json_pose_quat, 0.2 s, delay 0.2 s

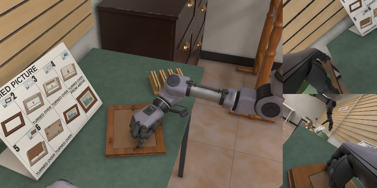R 492 -60 882, 21 40 -89, 42 79 45, 0, tips 21 44 80, 20 47 125, 5 43 74, -11 40 66, -27 38 60. L 592 425 989, 0 0 -100, -100 0 0, 96, tips 15 12 123, 26 -105 124, 5 -106 125, -16 -106 122, -40 -102 103. Camera 247 604 1667, 26 -74 -62, -94 -33 -1
{"right": {"position": [0.492, -0.060, 0.882], "rotation": [0.055, 0.234, 0.944, 0.227], "gripper": 0.000, "thumb": [0.021, 0.044, 0.080], "index": [0.020, 0.047, 0.125], "middle": [0.005, 0.043, 0.074], "ring": [-0.011, 0.040, 0.066], "little": [-0.027, 0.038, 0.060]}, "left": {"position": [0.592, 0.425, 0.989], "rotation": [0.000, -0.707, 0.707, 0.000], "gripper": 0.096, "thumb": [0.015, 0.012, 0.123], "index": [0.026, -0.105, 0.124], "middle": [0.005, -0.106, 0.125], "ring": [-0.016, -0.106, 0.122], "little": [-0.040, -0.102, 0.103]}}

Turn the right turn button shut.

{"right": {"position": [0.500, -0.063, 0.882], "middle": [0.005, 0.044, 0.075]}, "left": {"position": [0.593, 0.425, 0.989]}}
